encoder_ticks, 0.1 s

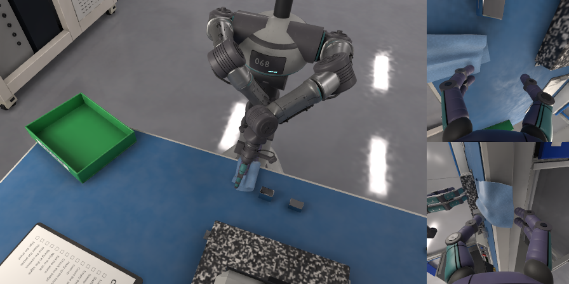R joints 105 -17 43 106 -148 -86 -34, 368 47 856, 94 6 -34, -34 -2 -94, 42, tips 0 -27 96, 8 27 97, -8 27 97. L joints 113 5 52 65 110 50 53, 487 32 915, 42 -10 -90, 91 1 42, 60, tips 0 36 96, 8 -35 97, -8 -35 97. Torso joints 267. Camera 935 100 1622, -59 -19 -78, -34 94 2
3248,1852,2540,3255,366,1065,1659,42,0,-27,96,8,27,97,-8,27,97,3328,2109,2641,2783,3303,2617,2648,60,0,36,96,8,-35,97,-8,-35,97,267

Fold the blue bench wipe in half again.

3248,1852,2540,3254,367,1067,1658,42,0,-27,96,8,26,97,-8,26,97,3324,2109,2639,2783,3300,2613,2648,60,0,36,96,8,-35,97,-8,-36,97,267
